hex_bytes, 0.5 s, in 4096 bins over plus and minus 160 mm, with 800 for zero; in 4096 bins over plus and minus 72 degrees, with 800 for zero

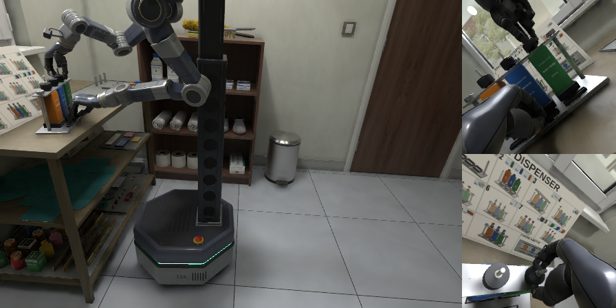R -694 265 1178, -1 100 0, -95 -1 31, 29, tips 8 24 124, 24 69 125, 5 67 125, -10 42 56, -22 41 51. L -612 409 1108, -58 81 0, 81 58 0, 0, tips 14 -48 122, 21 -55 126, 3 -51 126, -13 -47 122, -28 -49 109. Base. Camera 1199, 2 45 89, 100 -5 0

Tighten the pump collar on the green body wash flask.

7FB8027FD7F380245981C8317888037FE86280180B87E8038037EE8517F77F1839804800800800800800FF9800800800800800800800800800800800800800800800800800800
